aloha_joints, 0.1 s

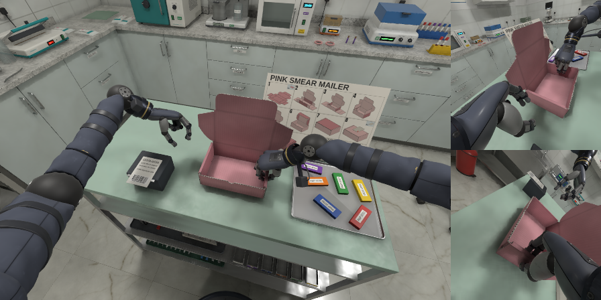R joints 63 46 -88 93 88 -40 -36, 522 -142 911, 7 -3 -100, 28 96 -1, 3, tips 14 37 123, 20 55 124, 1 55 123, -10 43 56, -22 41 50. L joints 54 24 -34 54 86 -83 -34, 616 156 1009, -35 -31 -88, -60 80 -5, 36, tips 14 -21 125, 24 -72 126, 6 -72 125, -10 -40 66, -21 -39 59. Torso joints 807. Base. Head 0 49. Camera 123 0 1516, 66 0 -75, 0 -100 0
[0.951, 0.417, -0.588, 0.941, 1.501, -1.455, -0.593, 0.37, 0.014, -0.021, 0.125, 0.024, -0.072, 0.126, 0.006, -0.072, 0.125, -0.010, -0.040, 0.066, -0.021, -0.039, 0.059, 1.104, 0.810, -1.535, 1.618, 1.531, -0.700, -0.633, 0.03, 0.014, 0.037, 0.123, 0.020, 0.055, 0.124, 0.001, 0.055, 0.123, -0.010, 0.043, 0.056, -0.022, 0.041, 0.050, 0.807, 0.000, 0.000, 0.000, 0.002, 0.854]

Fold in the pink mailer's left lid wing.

[0.938, 0.410, -0.553, 0.910, 1.499, -1.387, -0.491, 0.37, 0.015, -0.021, 0.125, 0.023, -0.072, 0.126, 0.006, -0.072, 0.125, -0.010, -0.040, 0.066, -0.021, -0.039, 0.059, 1.090, 0.795, -1.539, 1.584, 1.540, -0.694, -0.652, 0.00, 0.021, 0.075, 0.102, 0.020, 0.039, 0.117, 0.005, 0.039, 0.115, -0.010, 0.043, 0.056, -0.022, 0.041, 0.050, 0.806, 0.000, 0.000, 0.000, 0.003, 0.852]
